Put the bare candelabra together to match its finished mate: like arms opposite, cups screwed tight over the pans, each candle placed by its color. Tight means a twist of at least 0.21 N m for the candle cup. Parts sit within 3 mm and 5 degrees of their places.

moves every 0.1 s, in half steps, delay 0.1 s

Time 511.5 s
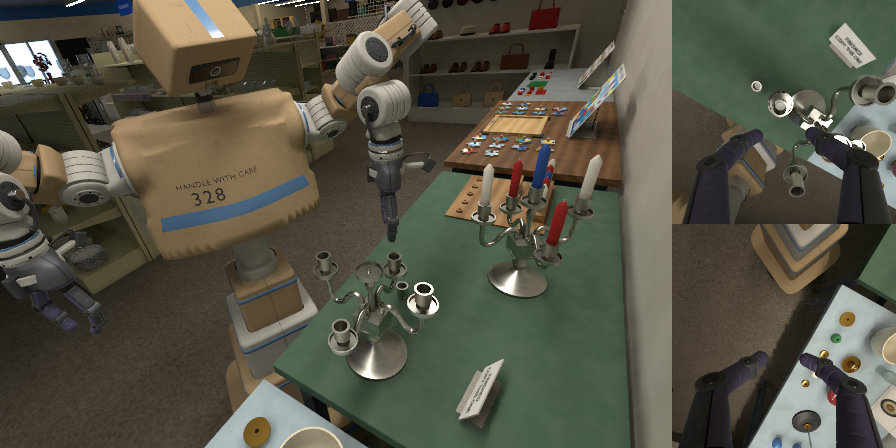C531 R381593344501600500598499480036t500473646i500526646e328514354 L515589390499600499505500400049t500533646i500468647e533506440

L518502551500462500500
L517502549503462500500
L513510542503464500500
L512518535500464500500
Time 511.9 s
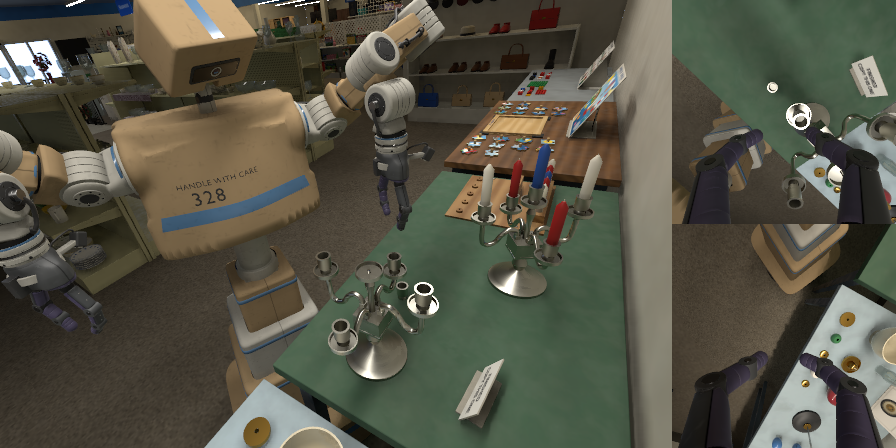C531 R381593344501600500598499480036t500473646i500526646e328514354 L519590400499600500532500405049t500533646i500468647e540508449

L511524528500462500500
L510528523500462500500
L507528520501462501500
L507528520500462500500
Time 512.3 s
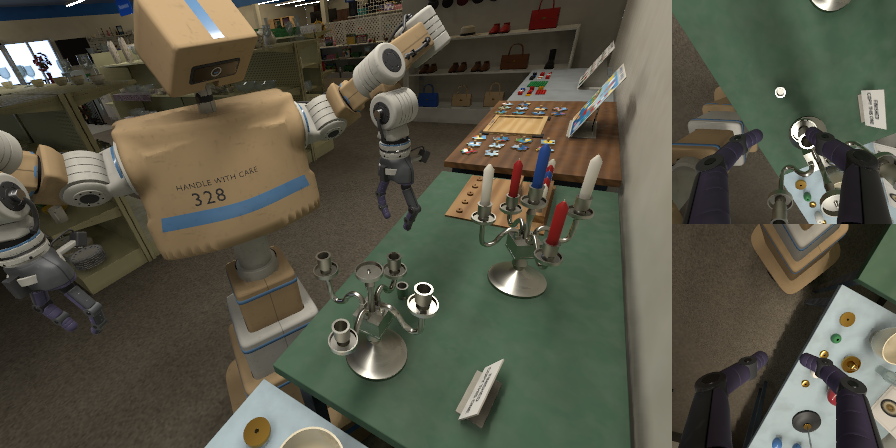C531 R381593344501600500598499480036t500473646i500526646e328514354 L522596405500600499557500418049t500533646i500468647e544512453

L509530522500464500500
L509532522500464500500
L508538517500466500500e511518501
L505548514500472500500
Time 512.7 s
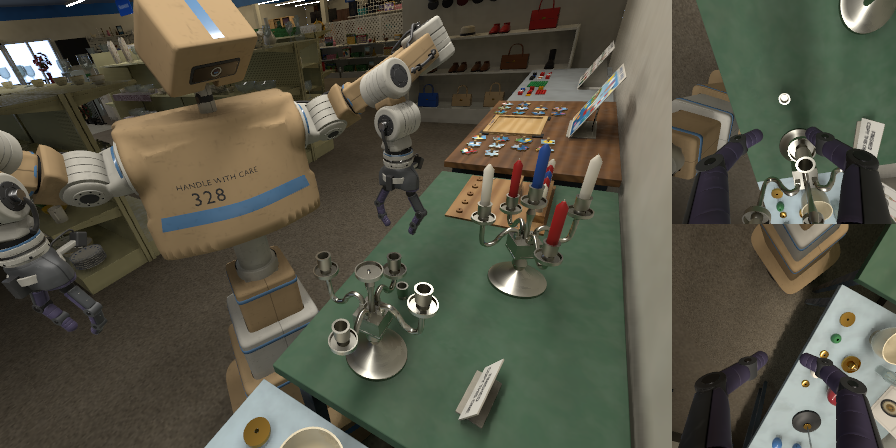C531 R381593344500600500598499480036t500473646i500526646e328514354 L524603409499600499576500435049t500533646i500468647e548517455

L503564506500484500500
L500580500500492500500
L497592497
L497596497
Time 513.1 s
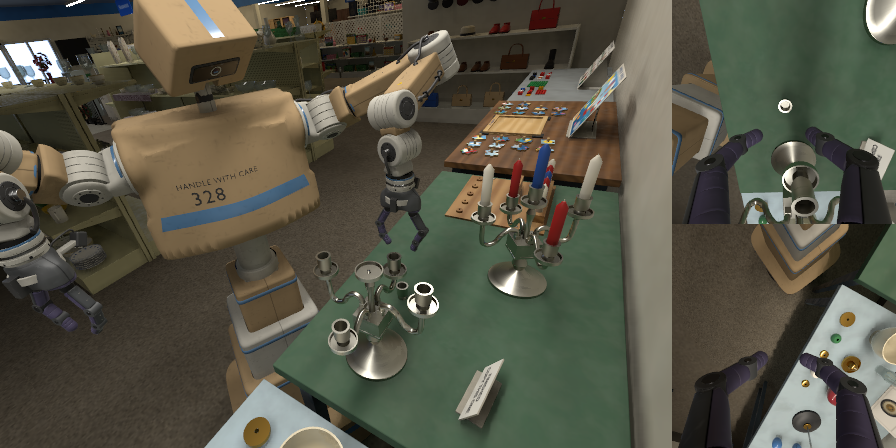C531 R381593344500600500598499480036t500473646i500526646e328514354 L524618410499600500583501445049t500533646i500467647e550524452

L496592498
L496588498e509574474
L497578500e507570481
L499568501e502558485
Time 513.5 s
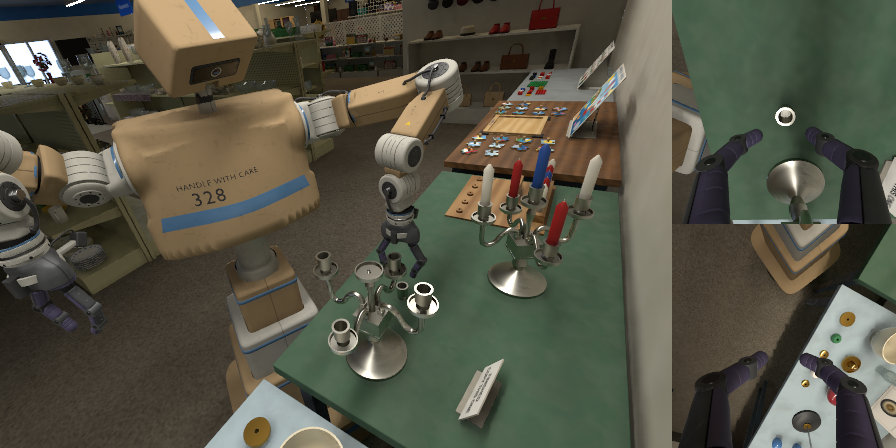C531 R381593344501600500598499480036t500473646i500526646e328514354 L523637409499600501583501445049t500533646i500467647e552537445

L499556501e502548487
L499546501
L499532501
L498524504
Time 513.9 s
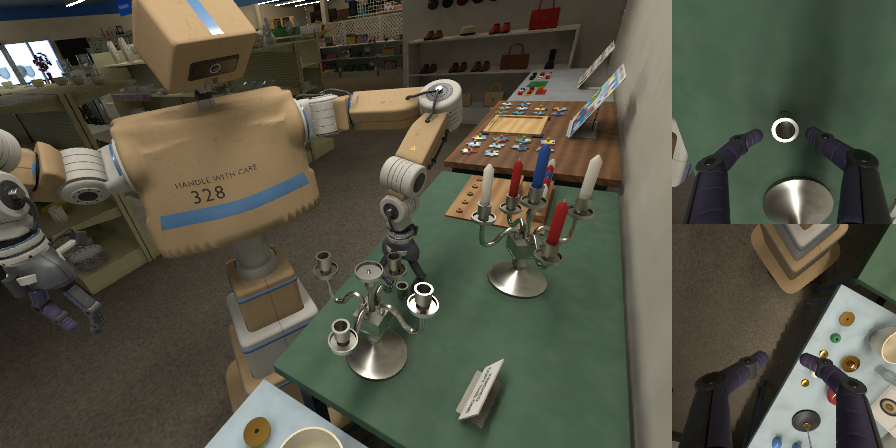C531 R381593344500600499598499480036t500473646i500526646e328513354 L523649409499600500583501444049t500533646i500467647e552547442

L499510501
L499506501
hold
hold
